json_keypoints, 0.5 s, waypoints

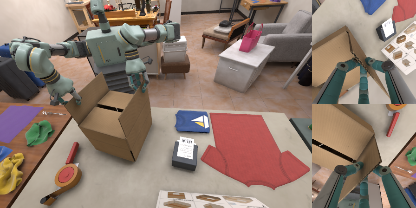R 566 -179 1138, -15 9 -98, -54 -84 0, 1, tips 0 -9 147, 4 5 146, -9 5 144. L 579 122 1137, 32 4 -95, 49 85 20, 1, tips 0 11 147, 6 -5 146, -6 -5 146. Base. Camera 1108 90 1561, -69 13 -71, 25 96 -7
{"right": {"points": [583.5, -190.5, 1256.2, 571.4, -170.2, 1138.0, 559.9, -188.2, 1138.0], "thumb": [0.0, -9.4, 146.7], "index": [4.2, 4.9, 145.7], "middle": [-8.6, 5.4, 144.1]}, "left": {"points": [540.3, 117.9, 1250.5, 584.3, 131.1, 1139.1, 574.1, 113.3, 1135.0], "thumb": [0.0, 10.9, 146.8], "index": [5.7, -4.5, 145.7], "middle": [-5.7, -4.6, 145.7]}, "base": [0.0, 0.0, 0.000]}

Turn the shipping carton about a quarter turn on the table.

{"right": {"points": [583.4, -167.9, 1262.1, 570.9, -148.3, 1144.0, 560.1, -165.1, 1144.0], "thumb": [0.0, 1.8, 140.7], "index": [-4.8, -3.1, 138.7], "middle": [-1.6, 1.4, 140.1]}, "left": {"points": [540.4, 140.1, 1256.0, 584.3, 153.1, 1144.6, 574.6, 136.1, 1140.6], "thumb": [0.0, -0.1, 141.2], "index": [-5.3, 3.0, 138.5], "middle": [4.3, 2.9, 138.9]}}
